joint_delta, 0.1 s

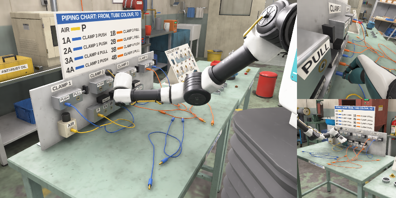R joints 26 34 52 -15 -79 130, 422 -674 60, 33 -32 -89, -69 -72 0, 0, tips 15 42 125, 17 51 126, 6 45 63, -10 43 56, -22 42 51. Torso joints 389. Base. Camera 434 385 528, -12 -92 -38, -99 13 1

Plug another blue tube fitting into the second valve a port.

R493501510502502505500t503531485i506469483m500500500r500500500l500500500 B500500500
